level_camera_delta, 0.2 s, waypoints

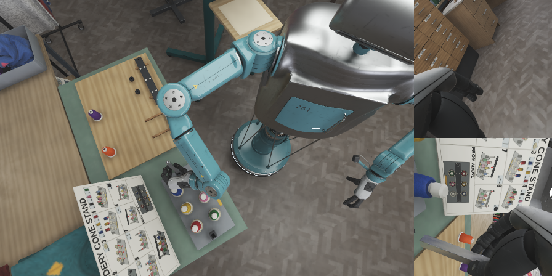R -153 745 120, -41 60 69, -86 0 -51, 9, tips 15 34 124, 22 58 126, 4 59 125. L 619 942 42, 0 100 0, 28 0 96, 96, tips 15 12 123, 21 -106 124, 4 -106 125. Base. Camera 928, -3 95 31, 100 3 0

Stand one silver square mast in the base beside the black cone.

R506527493512499507491t501512496i499491497m500496498 L500499500500500500500 B500500500
